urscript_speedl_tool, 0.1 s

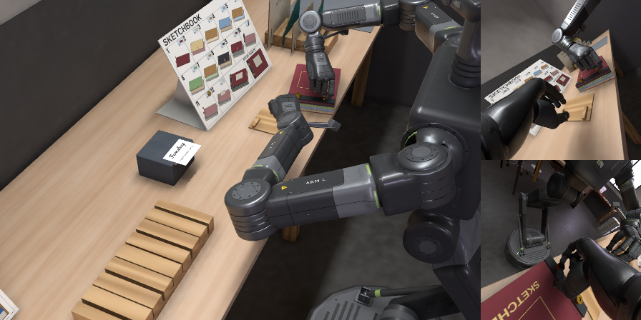R 253 961 1386, 3 100 -9, 23 -9 -97, 5, tips 18 33 106, 19 60 108, 6 45 63, -10 42 56, -22 42 51. L 129 919 1219, -4 85 53, 6 53 -85, 15, tips 15 -32 125, 21 -62 125, 4 -62 125, -12 -63 122, -27 -65 109. Base. Camera 1016, 0 66 75, 100 0 0

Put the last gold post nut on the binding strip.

speedl(in_tool([0.000, 0.000, 0.000, 0.00, 0.00, 0.00]), a=5) # right
rq_move(255) # right
set_thumb([0.000, 0.000, 0.000]) # right
set_index([0.000, 0.000, 0.000]) # right
set_middle([0.000, 0.000, 0.000]) # right
set_ring([0.000, 0.000, 0.000]) # right
set_little([0.000, 0.000, 0.000]) # right
speedl(in_tool([0.000, 0.000, 0.000, 0.00, 0.00, 0.00]), a=5) # left
rq_move(215) # left
set_thumb([0.000, 0.000, 0.000]) # left
set_index([0.000, 0.000, 0.000]) # left
set_middle([0.000, 0.000, 0.000]) # left
set_ring([0.000, 0.000, 0.000]) # left
set_little([0.000, 0.000, 0.000]) # left
set_base([0.000, 0.000, 0.00])
